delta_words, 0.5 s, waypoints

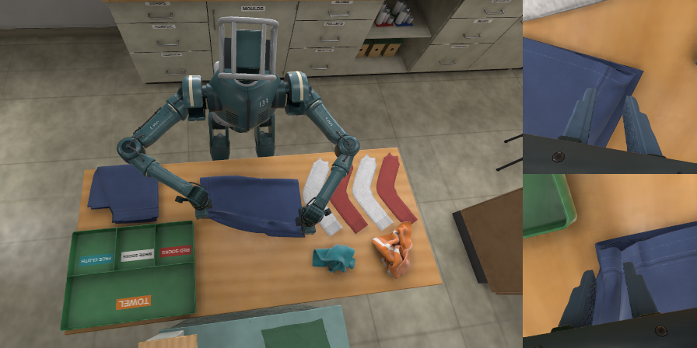R -152 1247 336, 1 100 0, -12 0 99, 30. L 282 1249 278, -1 100 0, 12 0 -99, 30. Base. Camera 1323, 7 92 38, 100 -8 0

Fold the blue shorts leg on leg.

R left 2 down 50 away 13 tipaway 0 L left 2 down 49 away 12 tipaway 0
